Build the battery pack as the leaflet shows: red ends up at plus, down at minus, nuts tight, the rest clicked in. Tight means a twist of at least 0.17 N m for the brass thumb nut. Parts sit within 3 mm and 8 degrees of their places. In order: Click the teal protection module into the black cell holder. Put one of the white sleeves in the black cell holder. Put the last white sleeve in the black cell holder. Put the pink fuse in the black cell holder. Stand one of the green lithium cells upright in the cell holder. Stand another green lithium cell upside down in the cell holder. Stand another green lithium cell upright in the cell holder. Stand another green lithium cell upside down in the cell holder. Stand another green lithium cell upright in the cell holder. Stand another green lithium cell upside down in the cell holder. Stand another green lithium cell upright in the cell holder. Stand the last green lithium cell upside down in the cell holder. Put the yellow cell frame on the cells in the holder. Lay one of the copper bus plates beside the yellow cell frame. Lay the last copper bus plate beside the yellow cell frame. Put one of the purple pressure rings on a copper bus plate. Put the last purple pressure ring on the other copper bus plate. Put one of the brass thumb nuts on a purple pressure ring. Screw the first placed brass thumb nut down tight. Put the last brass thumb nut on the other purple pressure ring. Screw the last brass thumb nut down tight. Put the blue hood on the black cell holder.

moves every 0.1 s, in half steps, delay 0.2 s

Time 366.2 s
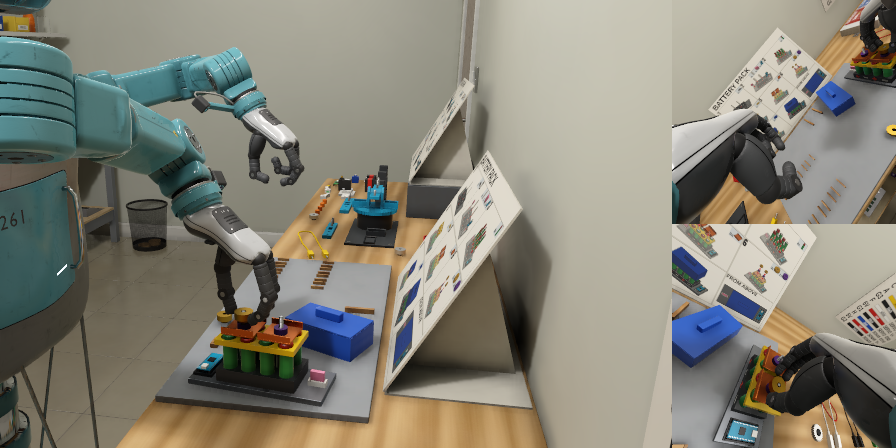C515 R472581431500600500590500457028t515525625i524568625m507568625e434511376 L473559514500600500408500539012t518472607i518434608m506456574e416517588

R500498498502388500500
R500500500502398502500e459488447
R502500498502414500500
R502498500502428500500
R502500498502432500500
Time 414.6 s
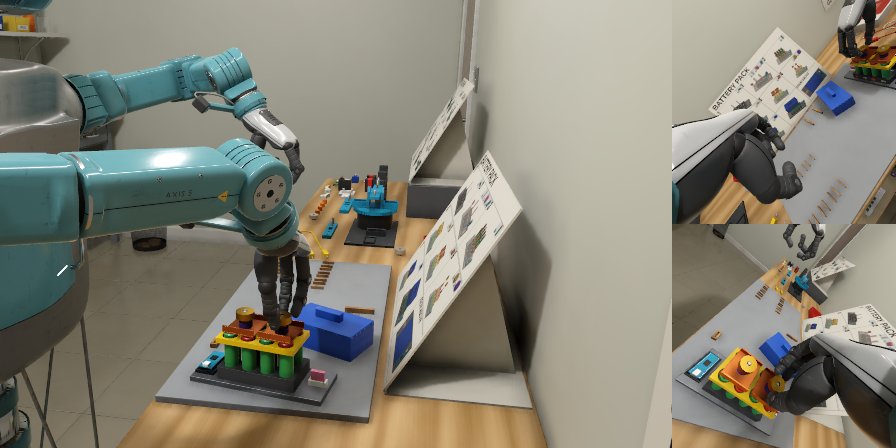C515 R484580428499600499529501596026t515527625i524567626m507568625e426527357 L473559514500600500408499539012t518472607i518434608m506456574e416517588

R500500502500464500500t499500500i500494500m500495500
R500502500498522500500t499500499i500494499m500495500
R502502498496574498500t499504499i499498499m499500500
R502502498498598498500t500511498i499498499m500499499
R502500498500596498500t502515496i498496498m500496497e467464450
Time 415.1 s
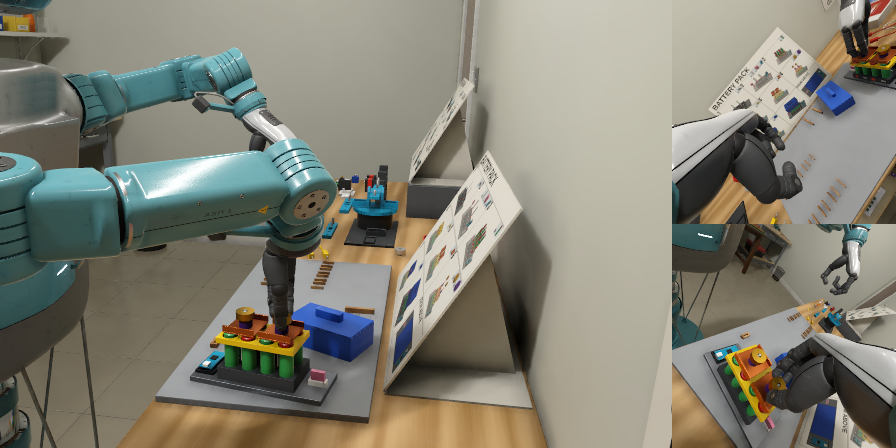C515 R484581428499600500500500600018t515528625i525559626m507562626e431532365 L473559514500600500408499539012t518472607i518434608m506456574e416517588

R502500500500588498500t502515496i498493498m500493497
R500500500500582500500
R500500500500582500500
R500502500500584500500
R502500500500592498500
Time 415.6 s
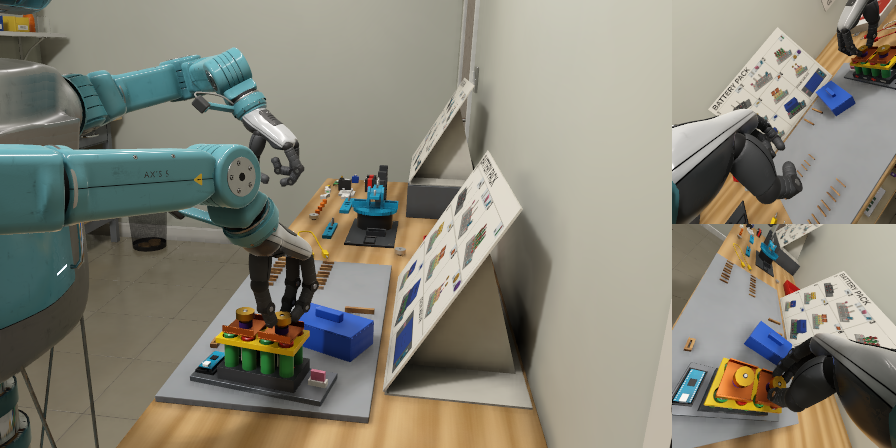C515 R484581428499600499572501569016t516531624i524561626m507563625e424524354 L473559514500600500408499539012t518472607i518434608m506456574e416517588

R502500498500602498500
R502500498500608498500
R502502500500612498500
R502500498500614498500e547506589
R500500498498616500500
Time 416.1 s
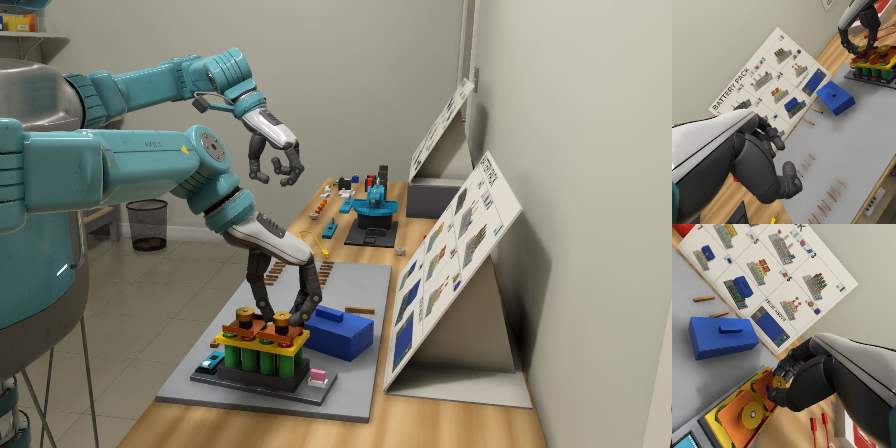C515 R484581428499600500599501488016t516531625i524561626m507563625e429523362 L473559514500600500408499539012t518472607i518434608m506456574e416517588

R500502498498616500500e535498598
R498502500498608500500t501510497i499495498m499495498e525476596
R498500500498570500500t500503499i500498499m500498499e513470566
R500500500498524500500t500499500i500501500m500501500e504474528
R500498498500464500500t500498500i500501500e492468476
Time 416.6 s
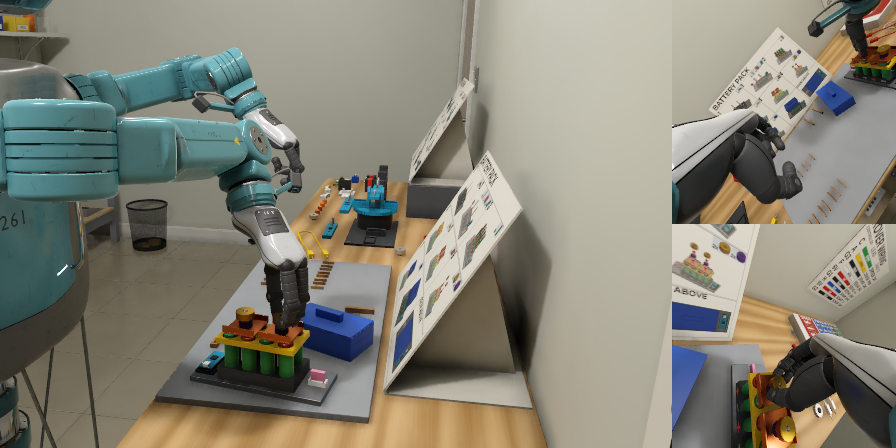C515 R484581428500600500545500411016t516531624i524561626m506563625e439522385 L473559514500600501408499539012t518472607i518434608m506456574e417517588

R500498498502414500500t500498500i500502500m500502500
R498498498502388500500t500498500i500502500m500503500
R498498500500384500500t499496500i500506500m500505500
R500498502500384500500m500503500
R500498502502384502500t499498500e453502409
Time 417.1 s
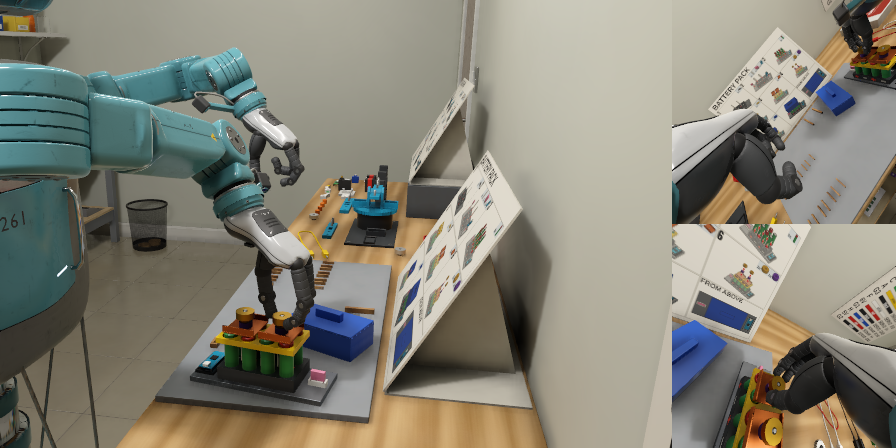C515 R484581428499600499585500447023t516527625i524564626m506566625e436516378 L473559514500600500408499539012t518472607i518434608m506456574e416517588

R500498500502390500500t499500500
R500496498502398500500
R500498500502406500500
R500498500502412500500e484506478
R502500500502418500500
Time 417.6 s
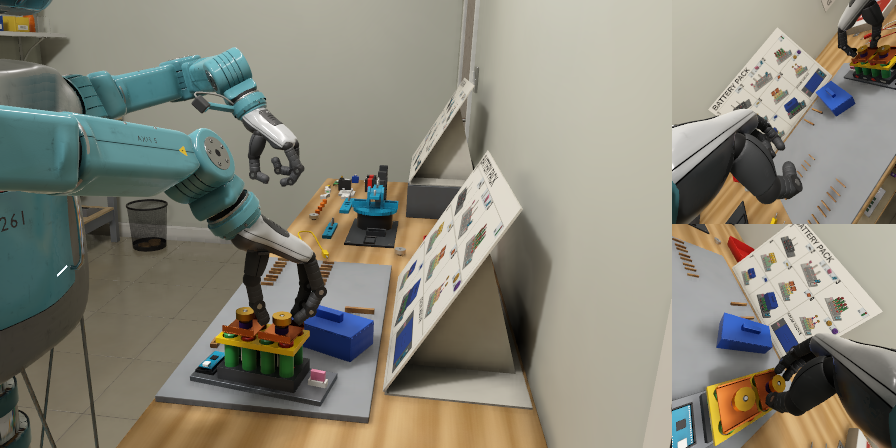C515 R484580428499600498592502539028t515525625i524568626m506568625e426517358 L473559514500600500408499539012t518472607i518434608m506456574e416517588

R504500500502420500500
R502500500502420500500e510560506
R500500500502420500500t500503500i500497500m500499500e518572520
R500504500502408500500t500506500i500494500m500495500
R500504500502398500500t500506500i500494500
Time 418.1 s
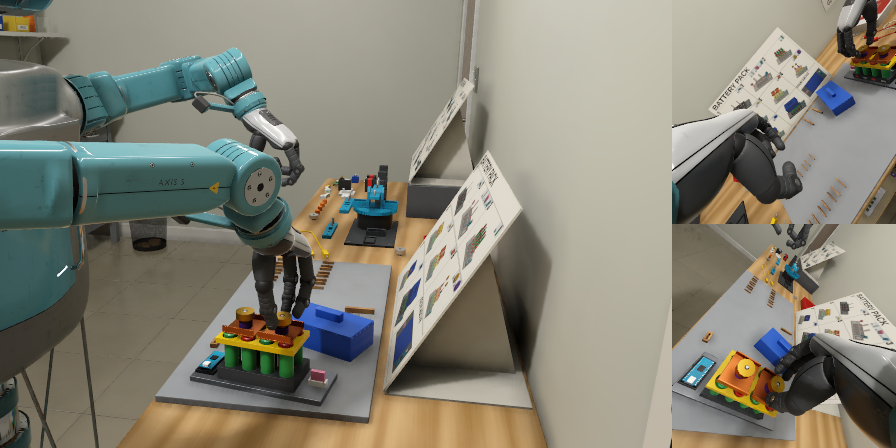C515 R484580428499600499542501591028t515525625i524568626m506568625e425524356 L473559514500600500408499539012t518472607i518434608m506456574e416517588

R500502502502424500500t500506500i500494500m500495500
Rt500500499i500498499m500495500
R500500500496528500500t500500499m500495500
R500500498496578500500t500504499i499497499m500500499
R500500498498598498500t501510498i499495499m500499499e459470433
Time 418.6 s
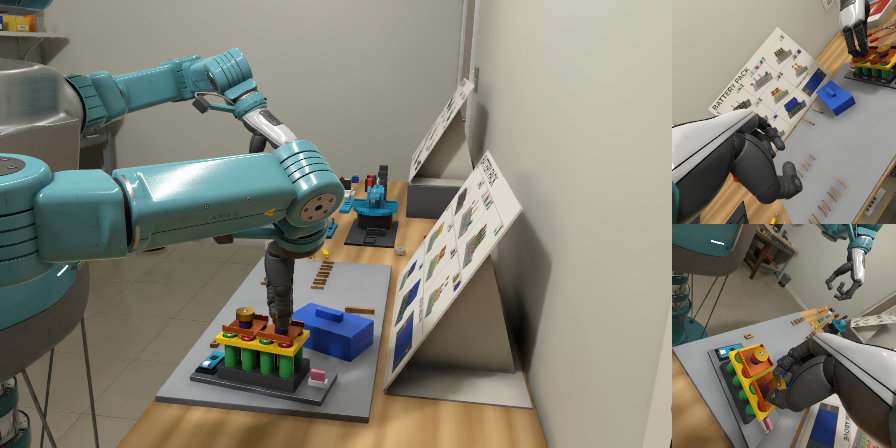C515 R484581428499600501485499599019t515528625i524562626m506562625e432533367 L473559514500600500408499539012t518472607i518434608m506456574e417517588

R500500498500596498500t502515497i499493499m500496498
R500500500500590498500t503516496i499492498m499493497
R498500502502586498500i498491497
R498500500500582498500
R498500500500586500500
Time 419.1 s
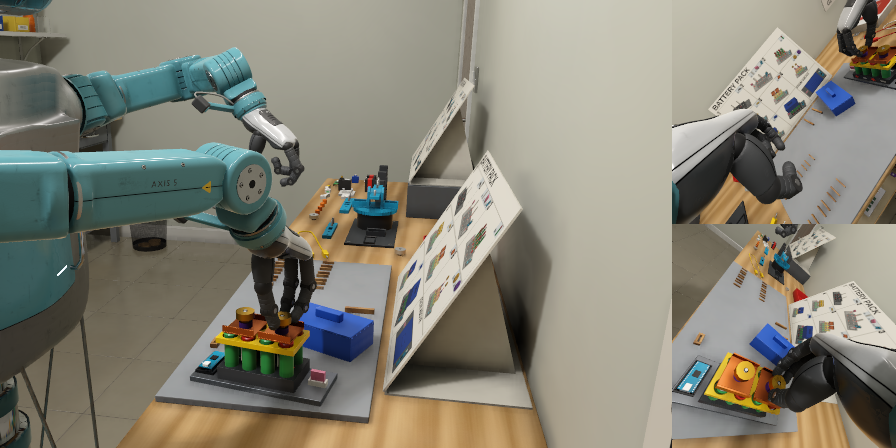C515 R484581428499600498564502577016t514530625i525562626m506562625e424526355 L473559514500600500408499539012t518472607i518434608m506456574e416517588

R500500502500594500500
R500500502500602498500
R500500502500610498500
R500500500500614500500
R502500500498614500500e547504593
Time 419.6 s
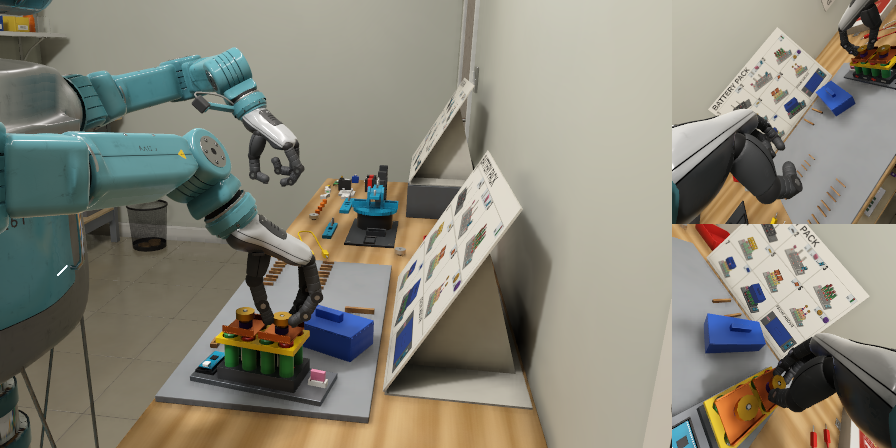C515 R484581428499600500600501505016t514531625i524562625m506562625e427523359 L473559514500600501408499539012t518472607i518434608m506456574e417517588

R502500500498614500500
R500500500498616500500e535494602
R500500500498604500500t503510498i499495499m500497499e525474594
R500500500496564500500t501502500i500499500m500499500e513470564
R500500500498528500500t500499500i500501500m500501500
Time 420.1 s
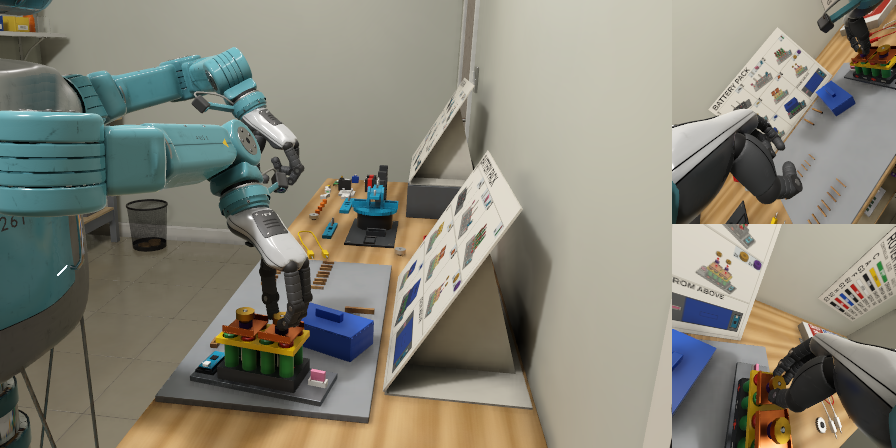C515 R484581428500600501556501417016t514530625i524562625m506561625e438524381 L473559514500600501408499539012t518472607i518434608m506456574e417517588

R500500500t500499500i500501500m500501500
Rt501499500i500502500m500502500
Rt501498500i500503500m500503500
Rt501496500i500505500m500505500
Rt501497499
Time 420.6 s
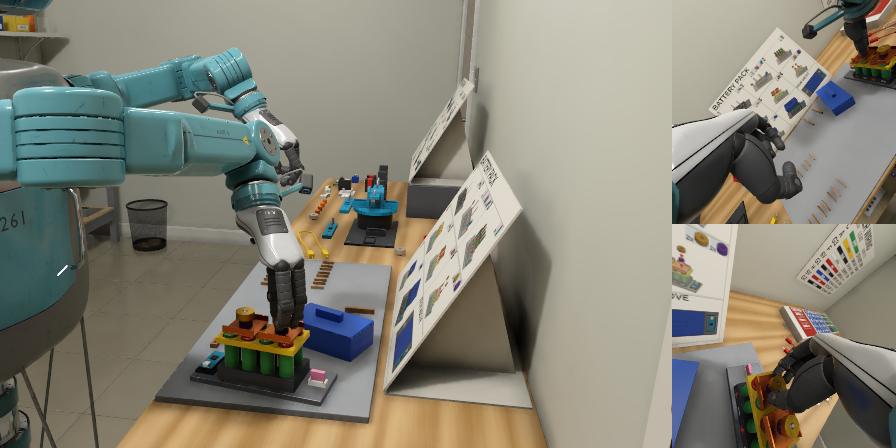C515 R484581428500600500538500408021t513527625i524564626m506564625e439520389 L473559514500600500408499539012t518472607i518434608m506456574e417517588

Rt501499499
hold
R500500500500468500500m501500500e494486478
R500498500500422502500
R500496498500394502500
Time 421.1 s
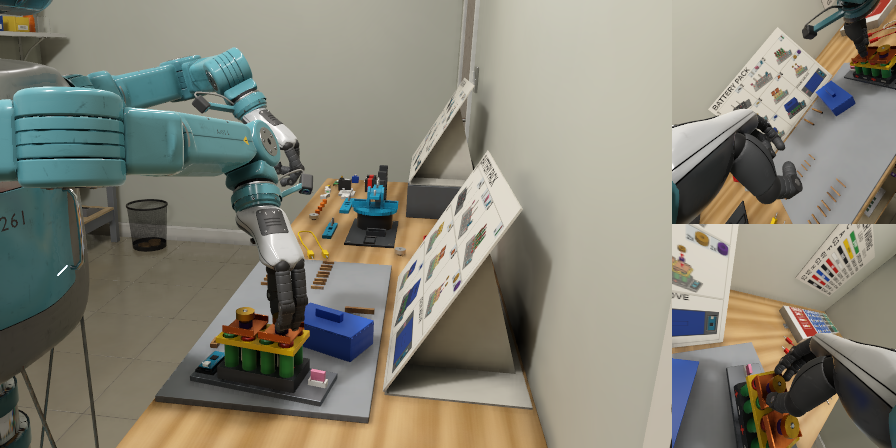C515 R484581428500600500541500409028t515525624i524568626m506568625e439520389 L473559514500600500408499539012t518472607i518434608m506456574e416517588

R500496498500386500500e465478406
R500498500502384500500
R498498500502384502500
R498498500502386502500e455502421
R500500500502390502500
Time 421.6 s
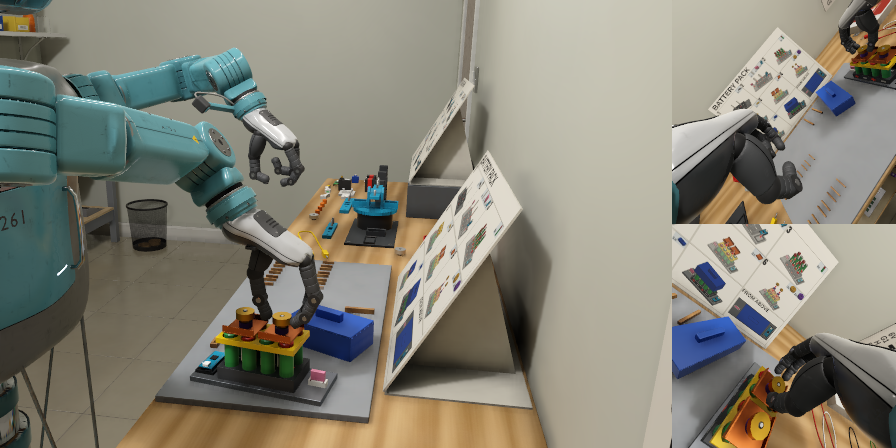C515 R484580428499600499598500481028t515525624i524568626m507568625e433515370 L473559514500600500408499539012t518472607i518434608m506456574e416517588

R500500498502398500500e471494460
R502500498502412500500
R504498498502422500500
R504498500502424502500
R502500500502422500500e510564504
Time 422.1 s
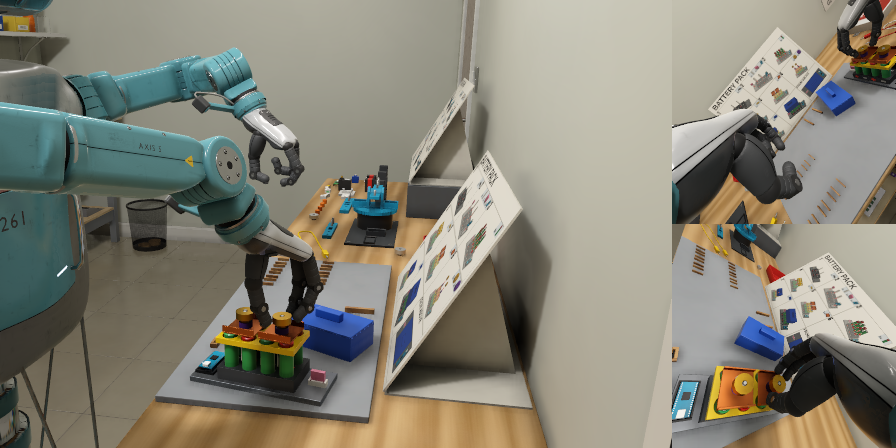C515 R484580428499600498576502565028t515525624i524568626m507568625e424515356 L473559514500600500408499539012t518472607i518434608m506456574e416517588

R500502500502420500500i500498500m500499500e516582516
R500504498500410500500t500504500i500494500m500495500
R500504500500396500500i500494500
R500502504502418500500t500504500i500494499m500495500
Rt500504500i500499499m499500500
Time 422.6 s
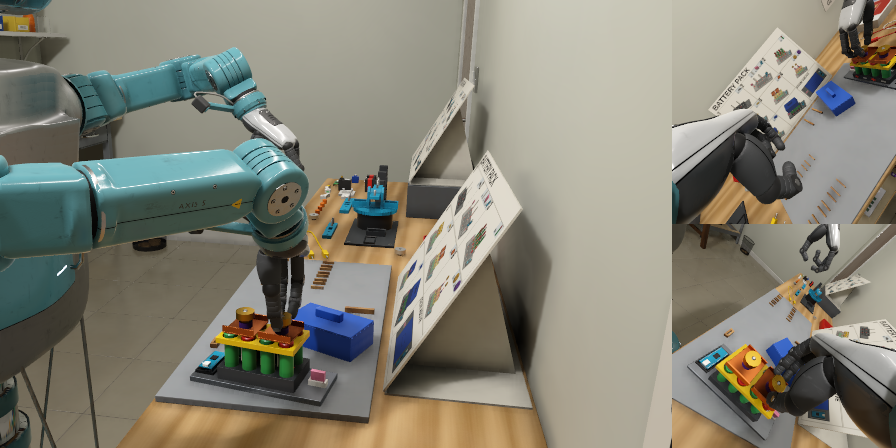C515 R484580427500600499511501599023t515527624i524565626m507565625e427530359 L473559514500600501408499539012t518472607i518434608m506456574e416517588

R500500498498524500500t500502499i499498499m500499499
R500500498496576500500t500507498i499496499m500497498
R500500500498596498500t501511497i499493499m500494498
R500500498500594498500t502511497i499493498e467464450
R500500498502588498500m499494498
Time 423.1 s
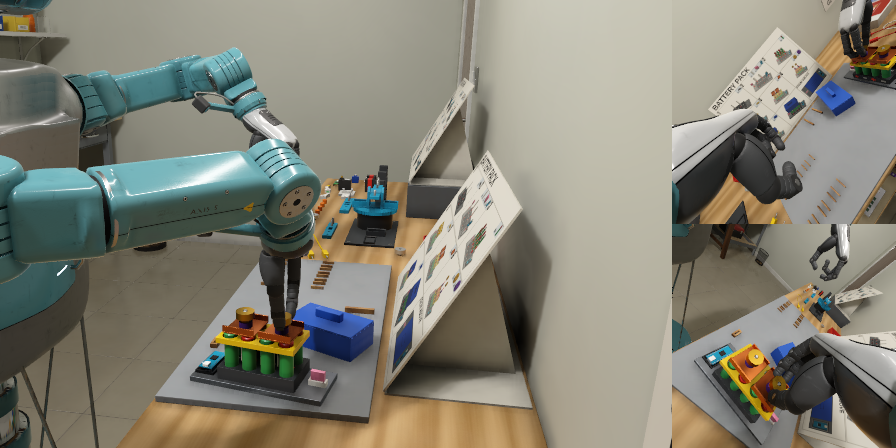C515 R484581428499600498518502598018t514529624i524562625m507563625e429532362 L473559514500600500408499539012t518472607i518434608m506456574e416517588

R500500500502584498500i499493498
R500500500500582500500m500494498e496482496
R500500500500584500500
R500500500500592498500
R500500500500600498500
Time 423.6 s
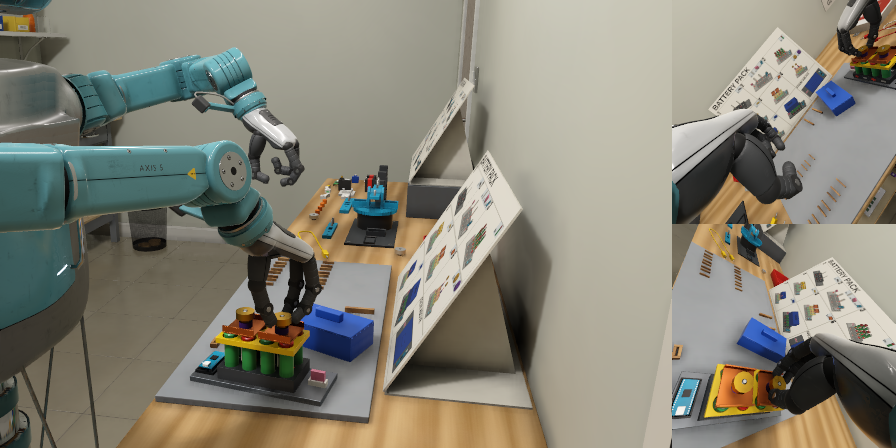C515 R484581428499600499582501558016t515530624i525561625m506562625e424524354 L473559514500600500408499539012t518472607i518434608m506456574e416517588

R500500500500608500500e541496561
R500500500498614500500
R500500500498616500500
R500500500498614500500e543508599
R498500500498614500500e535494600
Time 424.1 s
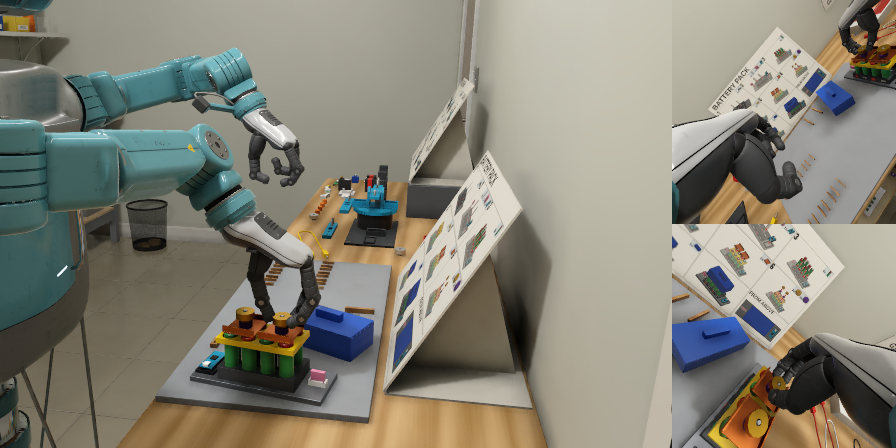C515 R484581428499600500595501468016t515530624i525560625m507562625e431524366 L473559514499600501408499539012t518472607i518434608m506456574e417517588

R498500500498608500500t502509498i499496498m500496498e527474598
R498500502498572500500t501503500i499499500m500499500e515472568
R498498502498526500500t500499500i500501500m500501500e504474528
R500498500500464500500i500501500m500501500e492468478
R500498500500414502500t500498500i500501500m500501500
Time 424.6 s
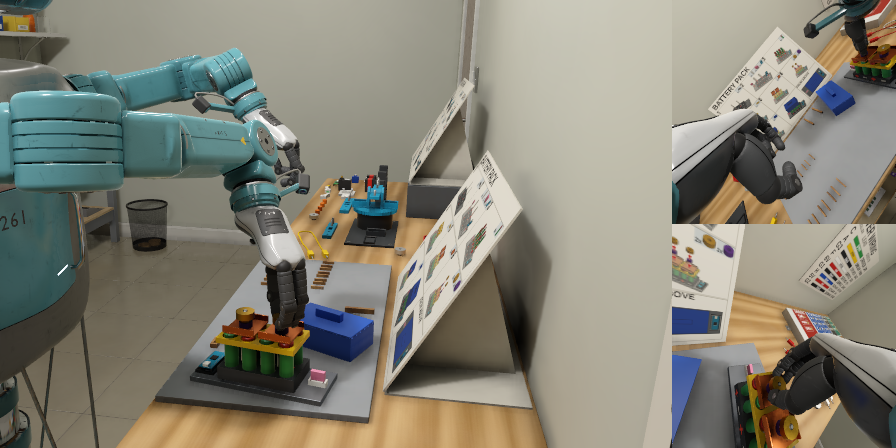C515 R484581428500600500542500409017t514529624i525561625m507562625e439521388 L473559514499600500408499539012t518472607i518434608m506456574e417517588

R498498500500390502500t500497500i500502500m500502500
R500498500500384500500t500497500i500503500m500503500
R500498500502384500500i500503500
R500498500502386502500t501500500i500503500m500502500
R500498500502392502500i500504500e455504423
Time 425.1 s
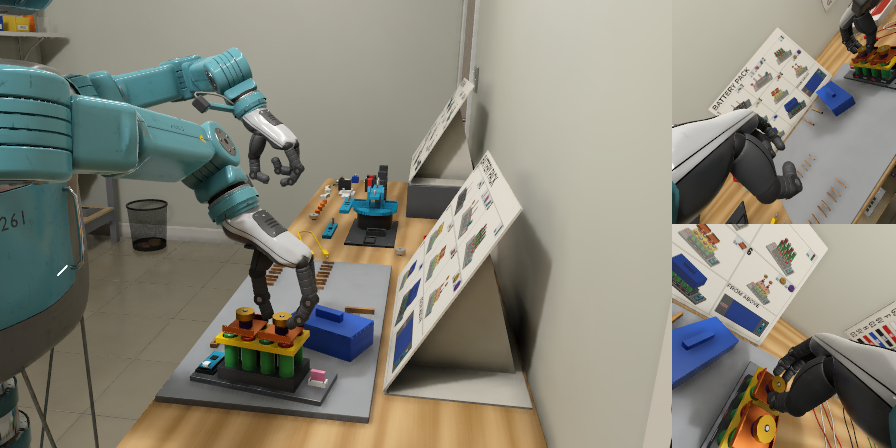C515 R484581428500600499594500466024t514525624i525564625m507566625e434516373 L473559514500600500408499539012t518472607i518434608m506456574e416517588

R500500498502398500500i499503500m500501500
R500500498502406500500m500501500
R500500498502414500500
R502500500502420500500
R504500500502422500500
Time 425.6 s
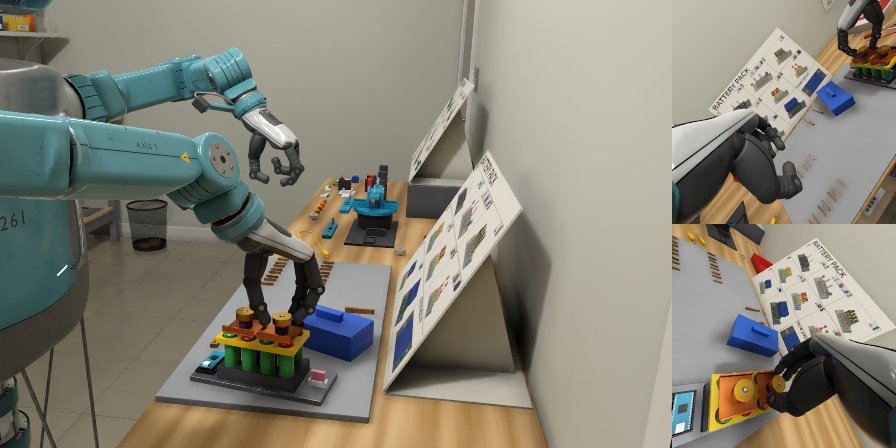C515 R484580428499600498584501554027t515526624i524568625m507568625e425517356 L473559514500600500408499539012t518472607i518434608m506456574e416517588

R504500500502422500500e512552510
R500502500500420500500i500498500m500498500e520568522
R498504500500408502500t500504501i500495500m500495500
R500504500500396502500i500495500m500495500
R500500502502422500500t500504500i500495500m500495500
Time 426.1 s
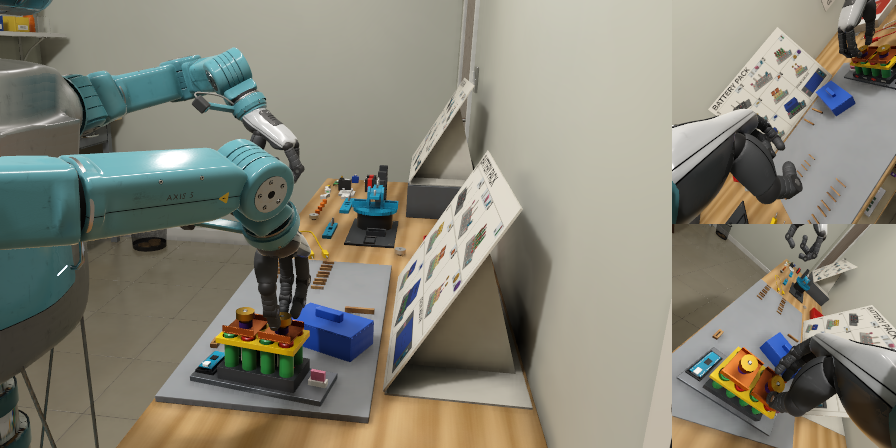C515 R484581428500600499528501596026t515526624i524568625m507567625e426528357 L473559514500600500408499539012t518472607i518434608m506456574e416517588

Rt500506500i500495500m500495500
R500500500498530498500t500501500i500494500m500495500
R502502498496580500500t500504499i500499499m500499499
R500502498498598500500t501509497i499498499m499497498e459470435
R500502498500596498500t501514496i499496498m499494497
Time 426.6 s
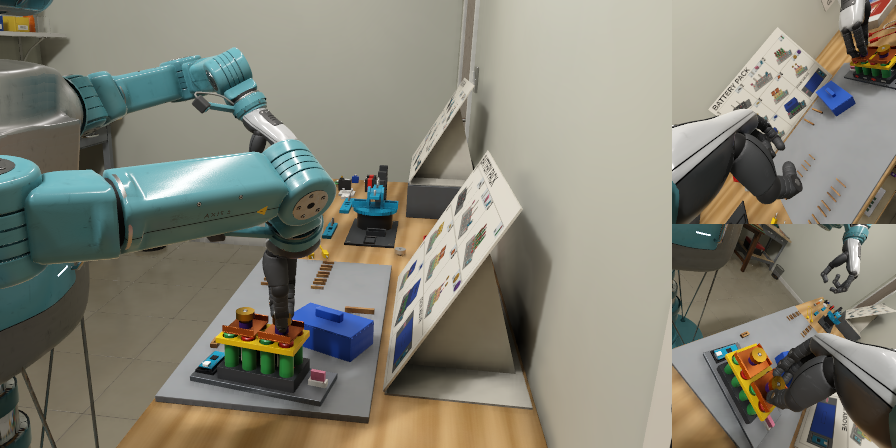C515 R484581428500600500494500600018t515528625i524561626m507562626e431533365 L473559514500600500408499539012t518472607i518434608m506456574e417517588

R500500500500590498500t502515496i499493498m499493497
R500500500502584498500m500492497
R500500500502582500500
R500500500500586500500
R500500500500594500500
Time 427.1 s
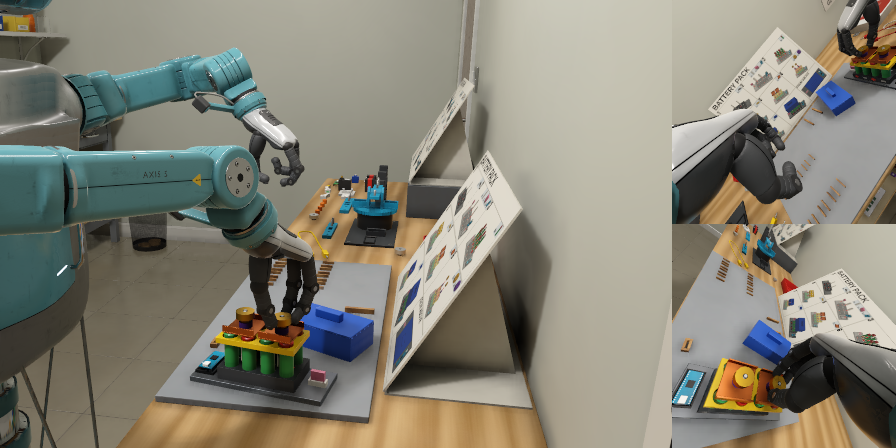C515 R484581428500600499574501567017t515530624i524561625m506562625e424524354 L473559514500600500408499539012t518472607i518434608m506456574e416517588

R500500500500604498500
R500500500500610498500
R500500500498614500500
R502500500498616500500e547504593
R500500500498616500500
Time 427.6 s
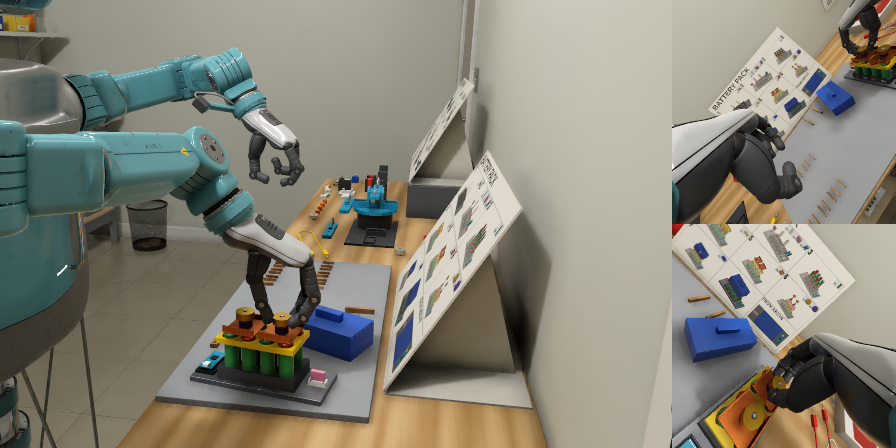C515 R484581428500600500599500485017t515530625i524561625m507562625e429523362 L473559514500600501408499539012t518472607i518434608m506456574e417517588

R500500500498614500500e535494600
R498500500498602502500t501509498i499496499m500495498e525474592
R498500500498564500500t500502500i500499500m500499500e511470558
R498500500498528500500t500499500i500501500m500501500
Rt500499500i500501500m500501500
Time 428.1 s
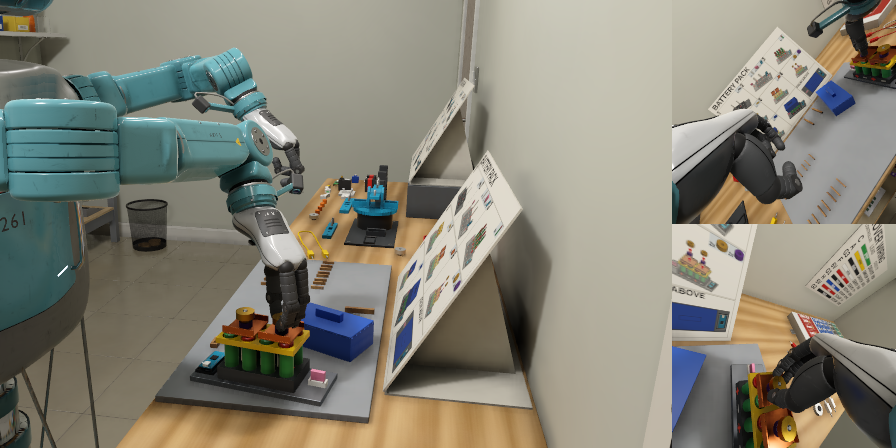C515 R484581428499600500544500410017t515529625i524561625m507562626e439522386 L473559514499600501408499539012t518472607i518434608m506456574e417517588

Rt501498500i500502500m500502500
Rt500498500i500503500m500502500
R500500500t500496500i500506500m500505500
Rt500498500
Ri499503500
R500500500500498500500
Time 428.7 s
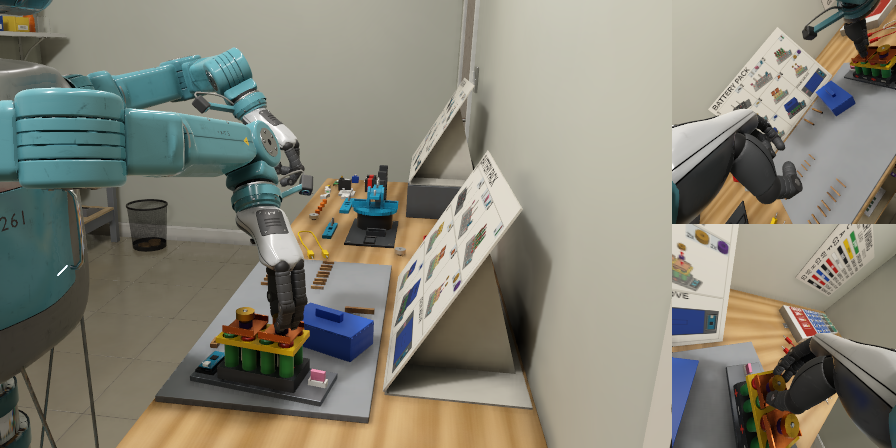C515 R484581428499600499539499408025t515526625i525565626m507566626e439521389 L473559514500600500408499539012t518472607i518434608m506456574e416517588

R502500500502468500500e494486476
R502498500502424500500
R500496498500394500500
R498496498500386500500e465480406
R498498500502384502500
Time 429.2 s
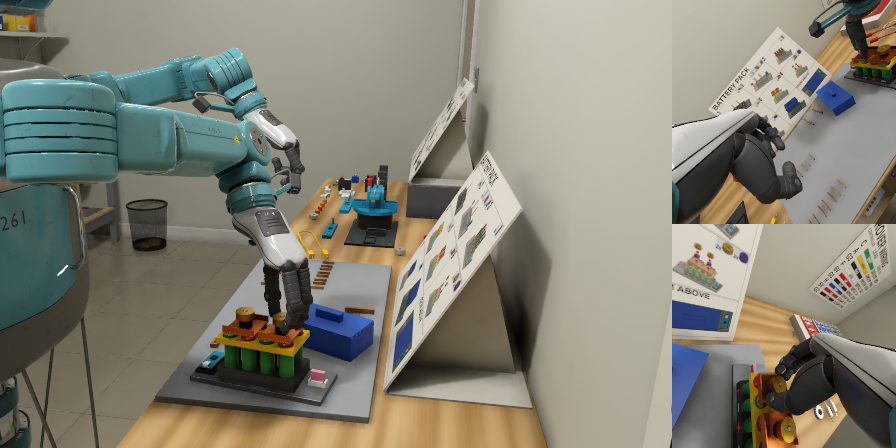C515 R485581428499600500560500420029t515524625i524568626m507569626e438518384 L473559514500600500408499539012t518472607i518434608m506456574e416517588

R498498502502384502500e455496411
R500500500502386500500
R500500498502388500500e461502439
R500500498502398502500e471494460
R502498500502412500500
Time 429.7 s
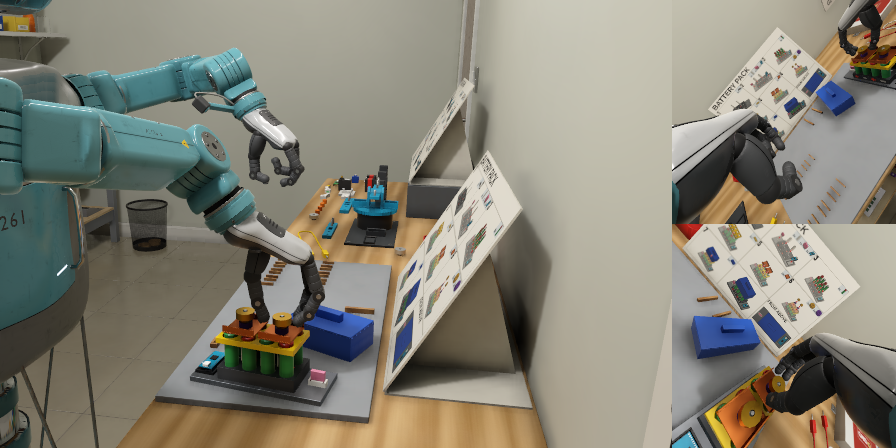C515 R484581428499600499599501511029t515524625i524568626m507569626e428516361 L473559514500600500408499539012t518472607i518434608m506456574e416517588

R504498500502422500500
R504500500502424500500
R504500500502422500500e510562506
R500502500502420500500t500504500i500498500m500497500e518580518
R498504498500410502500t500508500i500494500m500494500
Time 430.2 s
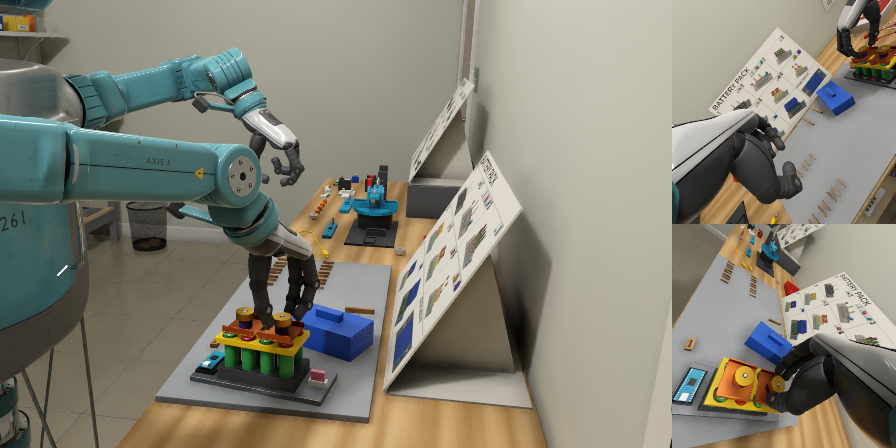C515 R484580428499600499566501575029t515524625i524568626m507569626e424519355 L473559514500600500408499539012t518472607i518434608m506456574e416517588

R500504500500396500500m500494500
R500500502502418500500t500507499i500494499m499493499
Rt500504499i500498499m499498499
R500500500498524500500t500510497i500497499m500498498
R500502500496576498500t501515496i499495499m500496498
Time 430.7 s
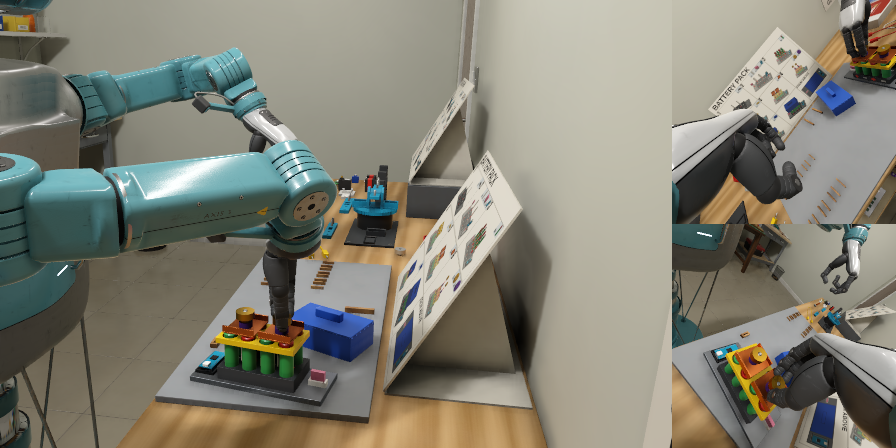C515 R484581428499600501488499599018t515529625i524563626m507563626e431533366 L473559514500600500408499539012t518472607i518434608m506456574e417517588

R500500500498598498500t501516495i499494498m500494497
R500500500500594498500i499493498m500494498e469464452
R502500502502588500500t502514496
R500500502502586500500
R500500500500584500500e496482496
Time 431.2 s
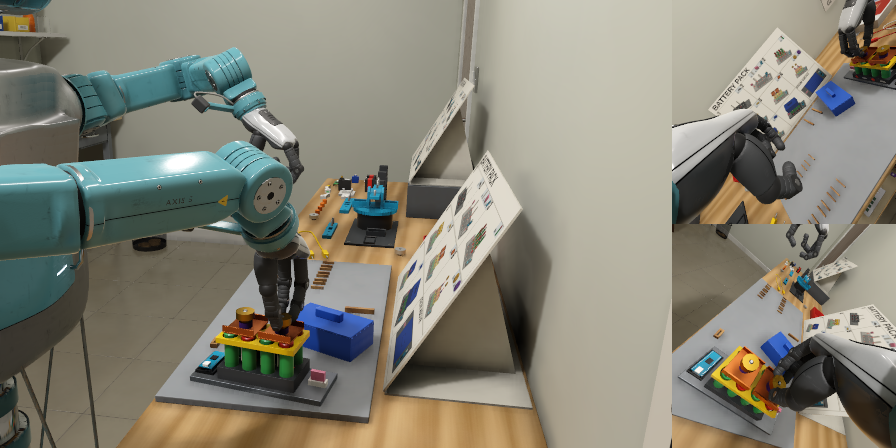C515 R484581427500600499543501590016t514532625i524563625m506563625e425528356 L473559514500600500408499539012t518472607i518434608m506456574e416517588

R500500500500586500500
R502500502500594500500
R502500500500602498500
R502500500500608498500e541498563
R502500500500614500500t504514496
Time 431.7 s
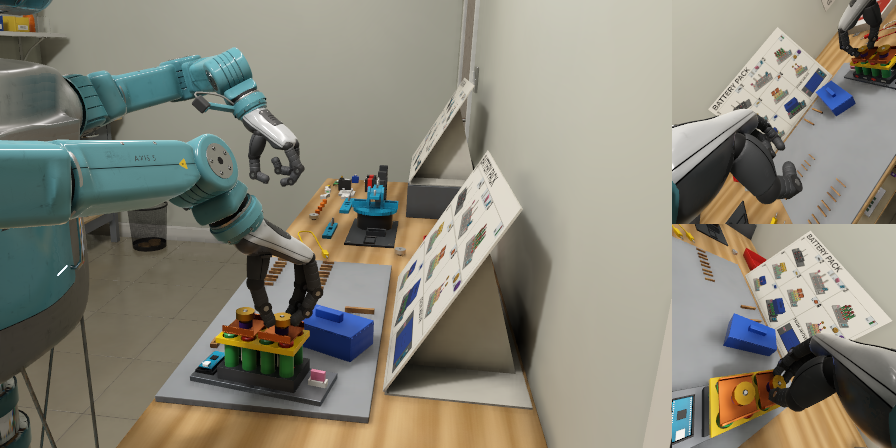C515 R484581428499600499591501542016t514531625i525563625m507563625e425524356 L473559514500600500408499539012t518472607i518434608m506456574e416517588

R502500500498616500500
R502500500498616500500e543508599
R502500500498616500500e535494600
R500500500498606500500t503511497i499496499m500496499e527474598
R500500500498568500500t501503500i500499500m500499500e513472562
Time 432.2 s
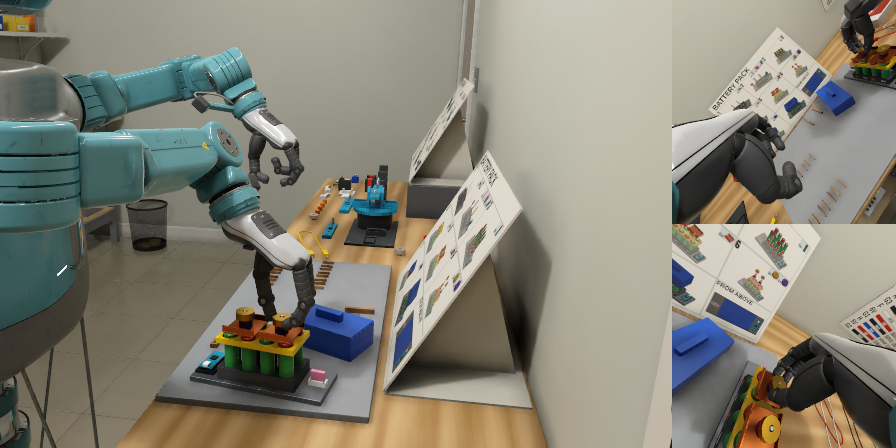C515 R484581428500600500580500440016t514531625i525562625m507562625e436525376 L473559514500600501408499539012t518472607i518434608m506456574e417517588

R500500498498522502500t501499500i500501500m500501500e504472526
R500500498500468502500t501499500i500501500
R500498500500426502500t502499500i500502500m500502500e485472448
R500498498500406502500t501498500i500503500m500503500
R500498498500402500500t501495500i500505500m500505500
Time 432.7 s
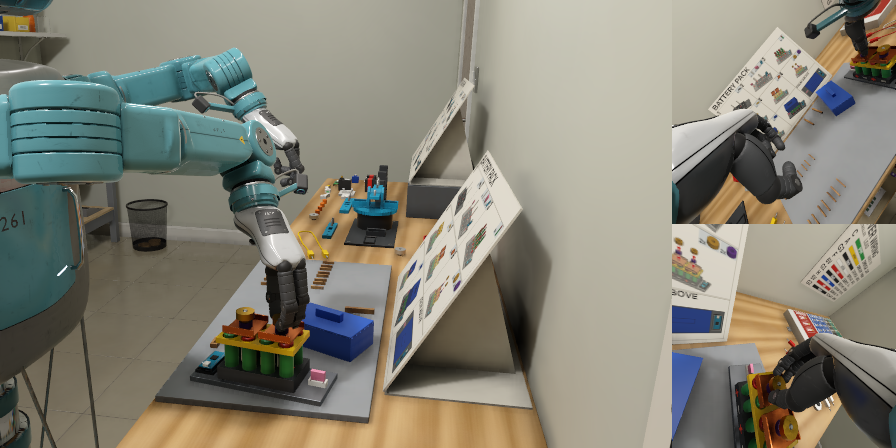C515 R484581428500600500550500413019t513529625i525564625m507564626e439519387 L473559514500600500408499539012t518472607i518434608m506456574e417517588

R498500500502402500500t500495499i499503500m500503499
R500502500502402502500t501507499i499496500m500495500
R500502500500402502500t501508500m500495500
R500502500500412500500t500506500i500495500m500495500e465506440
R500500498502446500500t500499500i500495500m500499500
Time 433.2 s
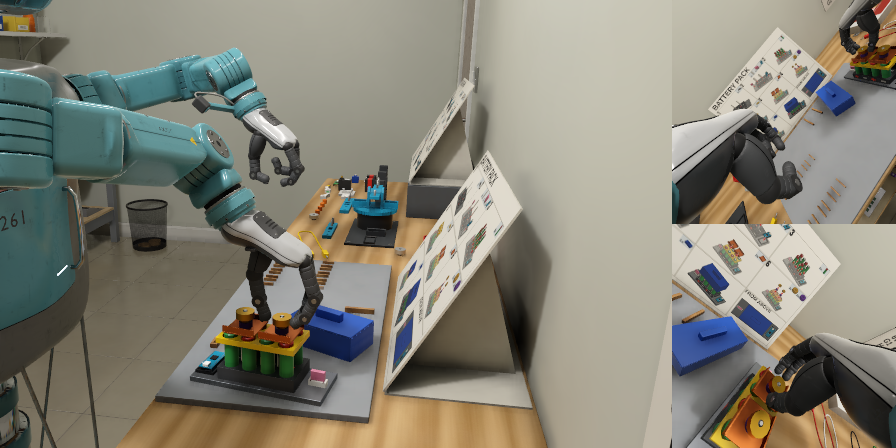C515 R484581428499600499598500482026t515526624i524567625m507567625e431516367 L473559514500600500408499539012t518472607i518434608m506456574e416517588

R502500498502488500500i500494500
R502502500502538500500t499506498i499498499m499497499
R500502500500576500500t500513497i499497498m499495498e529496548
R500502500500594500500t501513497
R502500498500598500500
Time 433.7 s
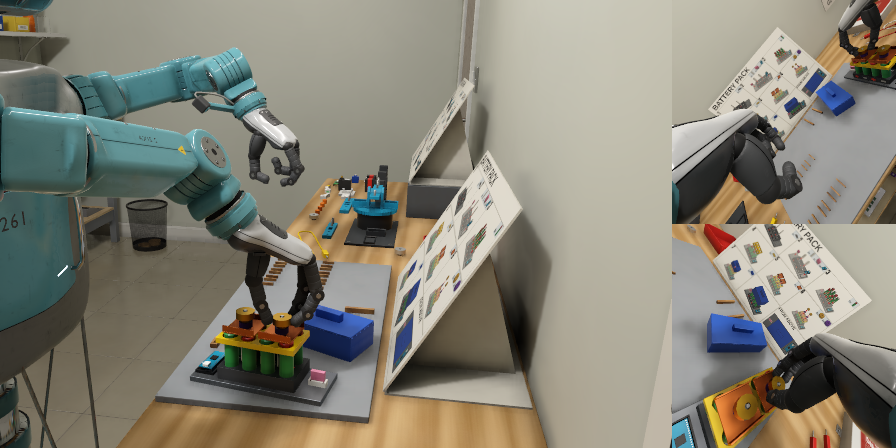C515 R484581428500600499599500512018t515529625i524561626m507564626e428517360 L473559514500600500408499539012t518472607i518434608m506456574e416517588

R502500498500596500500t503510498m500495498e535504578
R500500498498596500500t504511497i499496499m500494498
R500500498498596500500
R500500498498588500500t503508498i499497499m500496498
R500500498498558500500t501502500i500499500m500499500
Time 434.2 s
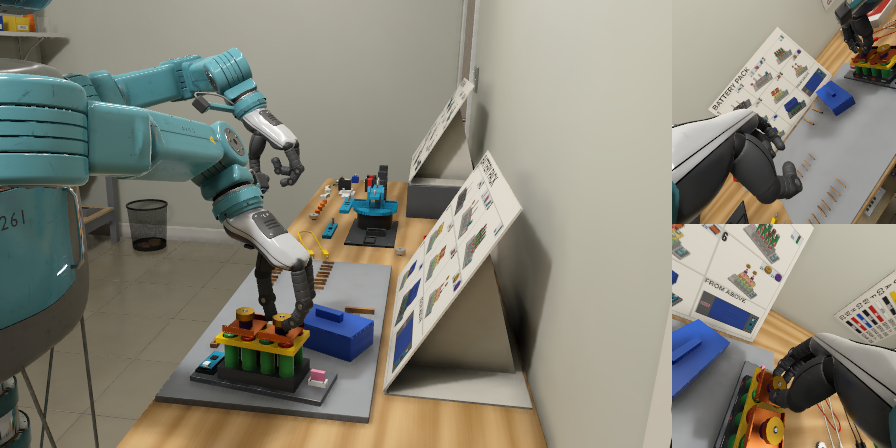C515 R484581428499600500575501433016t513531624i524561625m506563625e437518379 L473559514500600501408499539012t518472607i518434608m506456574e416517588

R498500498498526500500t501499500i500501500m500501500e504500520
Rt502498500i500501500m500502500
Rt502498500i500502500m500503500
R502500502500500500500t501498500i500502500m500503500
Rt500496500i500504500m500504500
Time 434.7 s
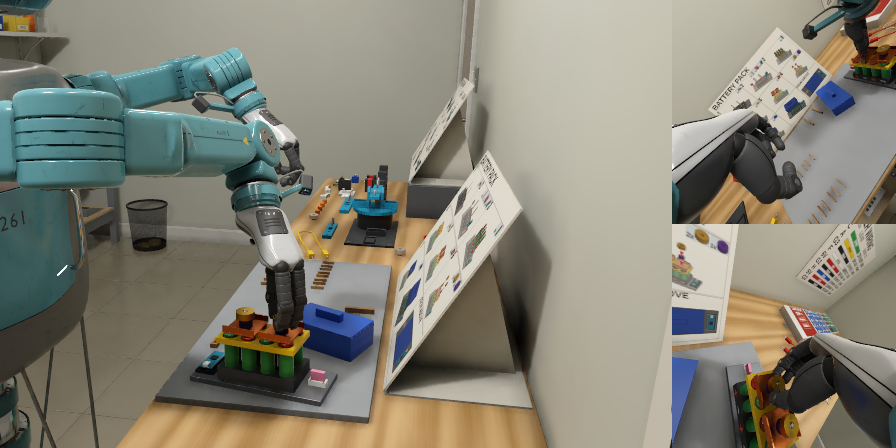C515 R484581427499600499539500408019t512529624i525563625m506564625e439521389 L473559514500600500408499539012t518472607i518434608m506456574e417517588

Rt500497500
Rt501498500
R500500500500474500500t502500500i499501500
R500498500500436500500i499501500
R500498498500410500500e479478428
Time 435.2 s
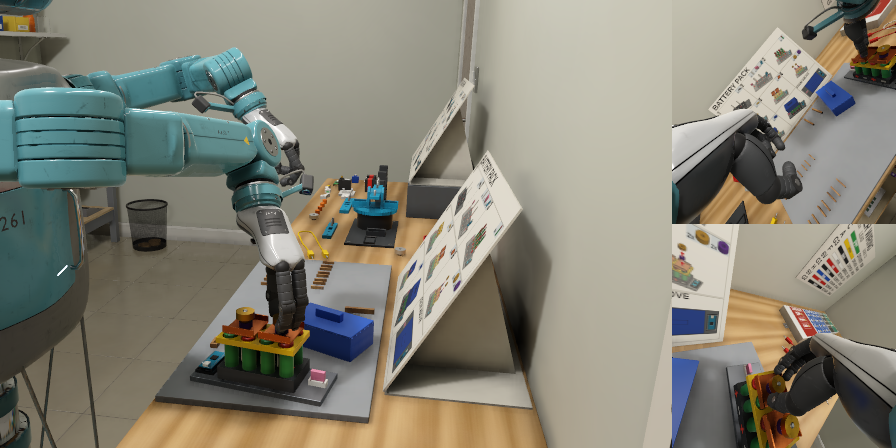C515 R484581428499600499539500408028t513525624i525567625m506569625e439521389 L473559514500600500408499539012t518472607i518434608m506456574e416517588

R500498498502402500500
R500498500502400500500
R500500500502400502500t501501500i500499500m500499500e463496417
R500502500500400502500t501506500i500495500m500495500
R498502500502400500500e459498431
